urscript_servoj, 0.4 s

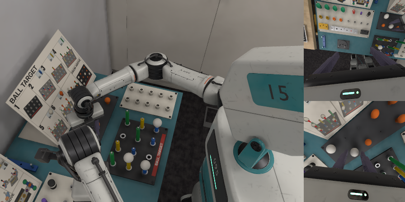R joints 76 43 -78 76 -100 90 -87, 548 -294 905, 0 0 -100, -88 -48 0, 52. L joints 121 14 -90 70 116 -107 60, 470 59 1216, 0 0 -100, 0 -100 0, 128. Torso joints 400. Camera 374 313 1949, -7 -60 -80, -100 4 6
servoj([1.3250, 0.7489, -1.3659, 1.3315, -1.7538, 1.5624, -1.5109]) # right
rq_move(152) # right
servoj([2.1057, 0.2469, -1.5653, 1.2284, 2.0278, -1.8626, 1.0527]) # left
rq_move(0) # left
set_torso([0.400])

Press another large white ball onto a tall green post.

servoj([1.2890, 0.7431, -1.3772, 1.3175, -1.7714, 1.5182, -1.5162]) # right
